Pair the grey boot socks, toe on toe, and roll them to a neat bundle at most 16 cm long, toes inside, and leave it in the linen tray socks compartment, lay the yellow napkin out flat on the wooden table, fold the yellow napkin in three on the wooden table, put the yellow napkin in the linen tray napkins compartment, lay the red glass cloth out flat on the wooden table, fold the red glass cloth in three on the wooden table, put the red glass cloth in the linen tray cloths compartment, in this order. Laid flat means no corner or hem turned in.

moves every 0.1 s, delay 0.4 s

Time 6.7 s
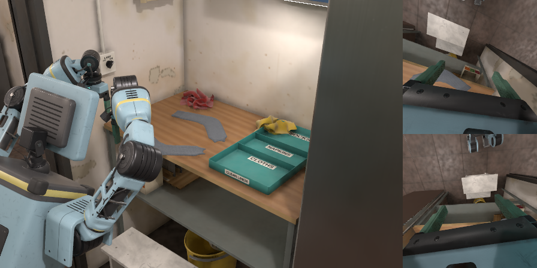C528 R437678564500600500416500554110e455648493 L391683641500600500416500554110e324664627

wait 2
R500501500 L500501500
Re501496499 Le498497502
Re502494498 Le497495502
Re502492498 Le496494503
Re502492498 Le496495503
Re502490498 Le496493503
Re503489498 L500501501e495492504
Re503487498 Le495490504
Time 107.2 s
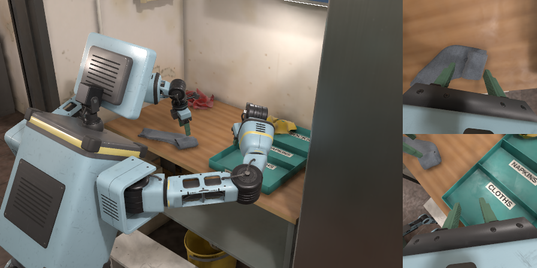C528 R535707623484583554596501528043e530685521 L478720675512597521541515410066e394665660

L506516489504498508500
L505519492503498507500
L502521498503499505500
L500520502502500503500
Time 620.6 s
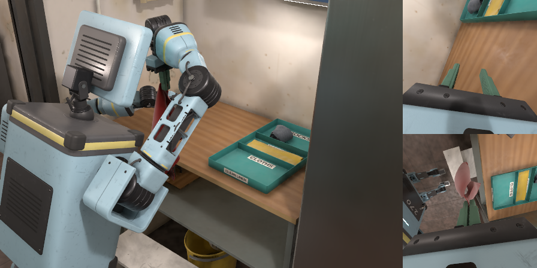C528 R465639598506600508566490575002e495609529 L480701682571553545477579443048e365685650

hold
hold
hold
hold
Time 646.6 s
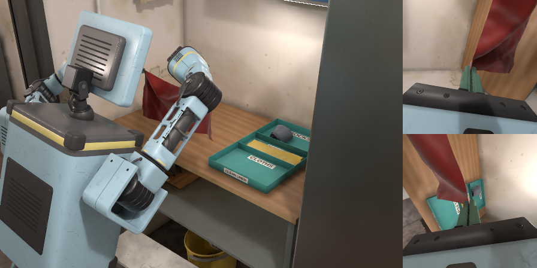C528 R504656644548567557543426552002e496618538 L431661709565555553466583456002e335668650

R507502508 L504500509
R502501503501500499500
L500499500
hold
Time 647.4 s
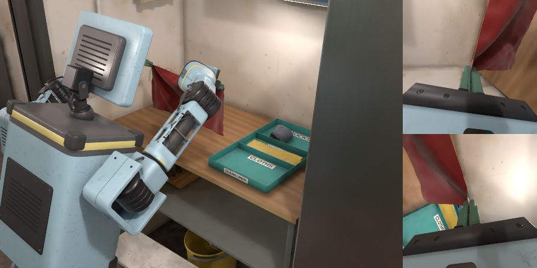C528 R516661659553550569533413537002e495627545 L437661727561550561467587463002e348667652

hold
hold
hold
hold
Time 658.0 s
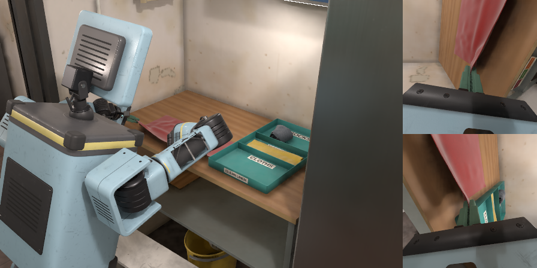C528 R499726640549555568537417541002e506654547 L419726711561555557464583458002e319689641

hold
R498502499 L499503499
R497505498 L497505498499500501500
R496508495499500501500 L496508496
R495509494 L495510494
R494511492499500501500 L493512492499500501500
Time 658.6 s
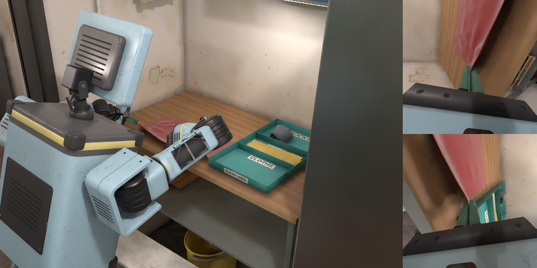C528 R499727640549555567537417542002e505655548 L419727710561555557463583458002e319689640

R492512491499500501500 L491511491
R492511491 L492511491
R493509492499500501500 L493509492499500501500
R495507494e498500502 L494507494
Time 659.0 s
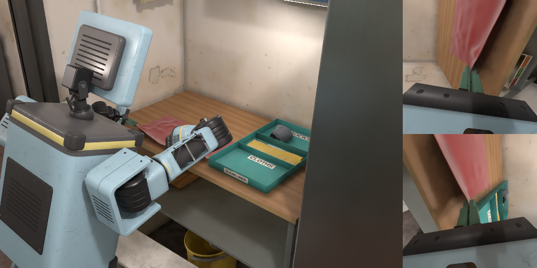C528 R497729639548556567537417542002e506656548 L418729709560556556463582457002e318689640

R497505496 L496505496
R497503498 L498503497
R499501499
L500500500
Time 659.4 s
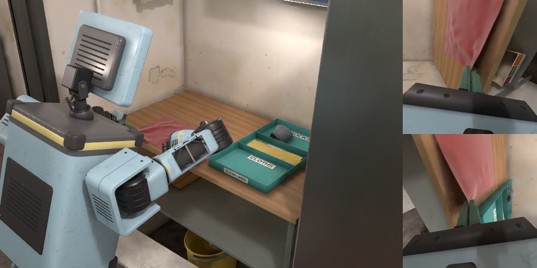C528 R494734635547558566538418543002e506659548 L414735705560558556462581456002e314689638

hold
hold
R501499501500500500514 L501499501500500500515
R502498502500500500518 L502498502500500500518
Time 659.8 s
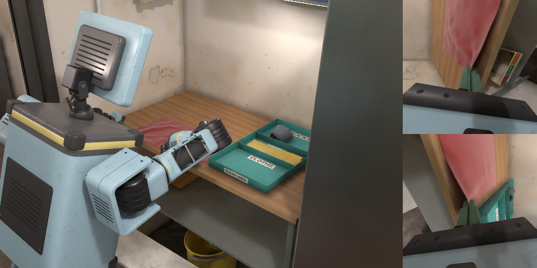C528 R492736633547558566538419544002e505659548 L413736704559558556462581456002e313689637

R502496503 L502497503
R500498500 L500498501
R496493495 L495493496
R492487489 L489487491
R489485485 L486486487
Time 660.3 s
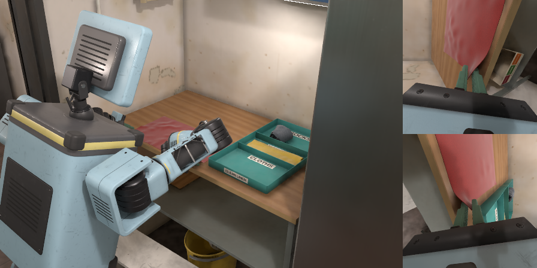C528 R493734634548557567538418543018e505658548 L413734704560557556462582457018e314689638

R489487484 L486487486
R490487485500500500505 L488486486500500500505
R491486486 L491485487
R493485488e501486496 L493485487
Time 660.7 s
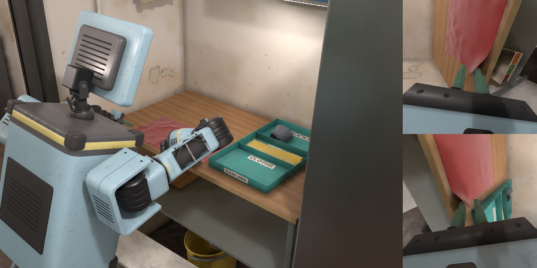C528 R492732632547558566538419544020e506656547 L411732703559558556462581456020e311686637

R495487489 L495487488
R497489491 L497490491
R498491494 L498491495
R499497497 L499496497500500500504
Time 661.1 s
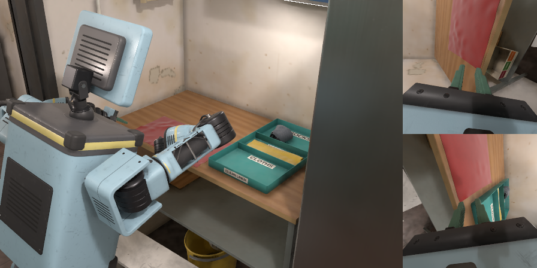C528 R487725625547558567538419544025e508651544 L406725697559558556462581456025e305679634

R499499499500500500504
L500501500500500500497
hold
R500501501500500500497
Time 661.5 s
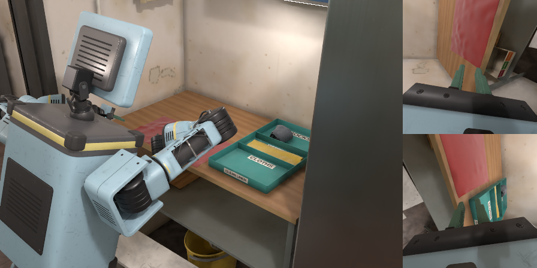C528 R485720621547558567538419543025e508646543 L404721692559558556462581456025e302675633

hold
R500500500
hold
hold
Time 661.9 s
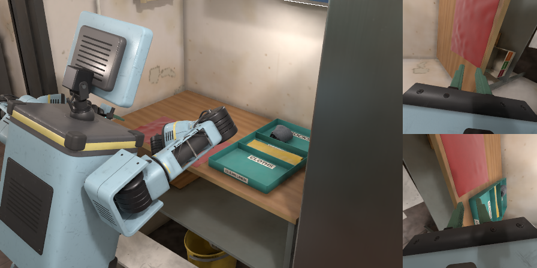C528 R485720621547558567538419543029e509646543 L404720692559558556462581456026e301674633

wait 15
R504499497499501502504 L506498496499500501505
R508496495498501505500 L512497491498499502500
R512493492497502508500 L520495484498498503500e514511509
R515493490496502511503 L525495479498497504504
R518492489496502513500 L530495477497496505500
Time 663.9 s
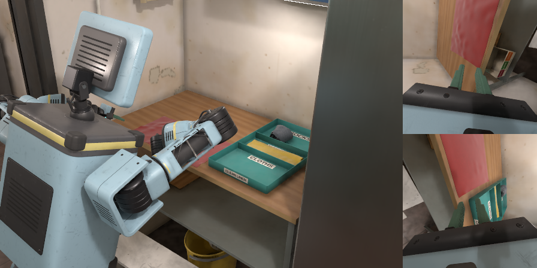C528 R485720621547558567538419543026e509646543 L404720692559558556462581456026e301674633

R520491489496503514503e516489471 L533497475496496506506
R519491490496503514500 L535497474497496506500
R518491491496502514503 L535499473497496506505
R519493493499500514500 L535501474496496505500
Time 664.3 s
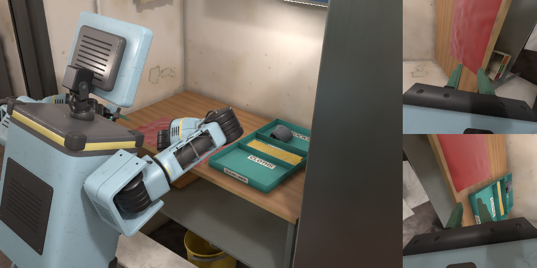C528 R490718618542566563548425546033e514644535 L412718686555562556459578453035e307679636

R521494494502499514503 L535502475495495504507
R522496495503498513500 L536503475496495503500
R522495497503498513503 L536504475496495503507
R521495499503498513500 L536505475495495503500
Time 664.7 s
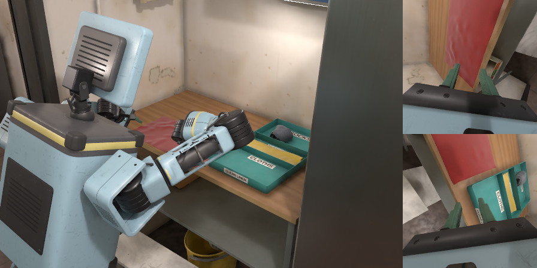C528 R497714614531576557563438548039e521640523 L425717676547569555456573447046e325691643

R521495500503498513500e507506480 L536506475495495503506
R521496501503498514500 L536507475495495504500e549498496
R521496502504498514504 L536507475495495504505e546485499
R519497501505498514500 L534508476496496503500e542481499
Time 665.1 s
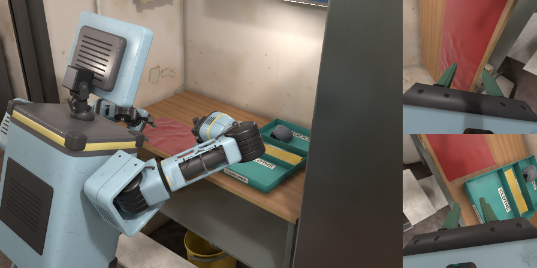C528 R508712611512579560574453548045e527643510 L442719664538575553457566439060e348698646

R516495501506498514500 L532507477497496502504e539483497
R514495502508497514500 L531509477497496501500e537488493
R513495502509497514504 L530509478497497501503e535489491
R514495502509498514500 L529510479497497501500
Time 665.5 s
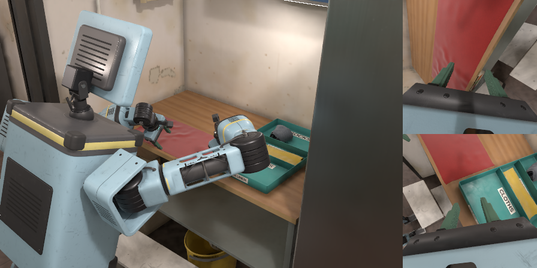C528 R517710612494577564581467548049e530648503 L458722653530581550458558430071e370697645

R513496501509498514500 L527511480497497501503
R512496502509498514500 L526512480497497501500
R511495502509498514500 L525512482498497501500
R509496503508498513500 L523513483498497501500
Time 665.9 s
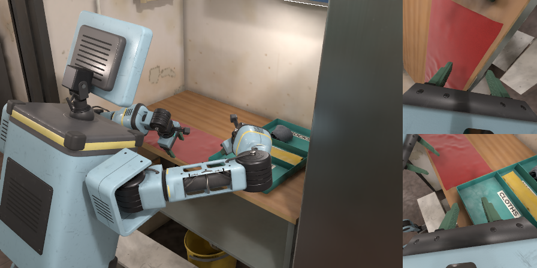C528 R523707613476566571585480548053e532660497 L472725643525584548461554425078e387691642

R507497503507498511505 L520512485498498501503
R505497502506499508500 L514509489499498500500
R503497501504499506500 L509506493499499500500
R501499501502499503497 L505503497
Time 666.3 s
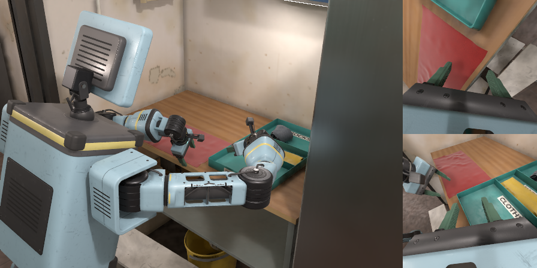C528 R529705613461550578587492549053e533672496 L484730635521586546464550421081e400692634

R500500501501500501500
hold
hold
R500500500
